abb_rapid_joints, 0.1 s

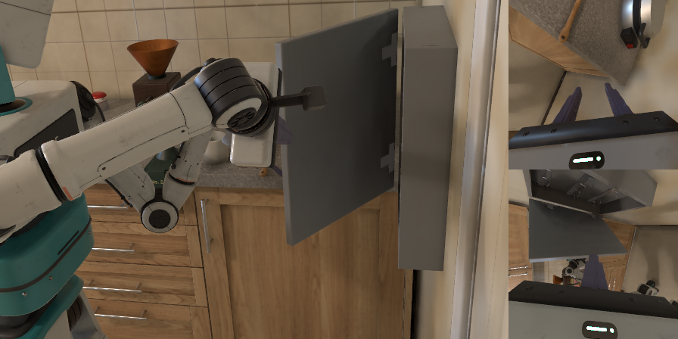R joints 116 35 -98 69 -28 67 -145, 557 -37 345, 7 84 -54, -4 -54 -84, 0. L joints 25 9 17 127 -11 -114 102, 476 443 88, 53 39 -75, 58 49 65, 57. Torso joints 377. Camera 716 -878 689, -22 88 -42, 98 21 -7
T_ROB_R: MoveAbsJ [115.9,34.9,-97.9,68.6,-27.5,67.5,-144.9], vmax, fine, tool0;
T_ROB_R: g_MoveTo 0.0;
T_ROB_L: MoveAbsJ [25.0,9.0,17.2,127.2,-11.4,-113.6,101.8], vmax, fine, tool0;
T_ROB_L: g_MoveTo 57.4;
Set_torso [377.4];

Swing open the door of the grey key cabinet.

T_ROB_R: MoveAbsJ [113.1,32.7,-97.0,67.3,-26.6,64.2,-146.3], vmax, fine, tool0;
T_ROB_R: g_MoveTo 0.3;
T_ROB_L: MoveAbsJ [30.9,0.3,25.6,125.1,-26.4,-115.2,85.7], vmax, fine, tool0;
Set_torso [376.3];
